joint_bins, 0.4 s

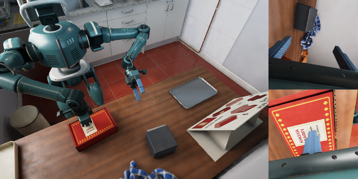R joints 111 7 -120 74 -61 72 -37, 514 -15 940, 0 0 -100, -100 -7 0, 0. L joints 89 77 -97 128 17 -46 -11, 535 283 1025, 94 -10 -34, 34 -4 94, 108. Torso joints 356. Base. Camera 963 12 1637, -58 32 -75, 47 88 1

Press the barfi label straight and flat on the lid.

134 134 128 148 126 124 140 0 128 128 128 128 128 128 128 249 128 128 128 128
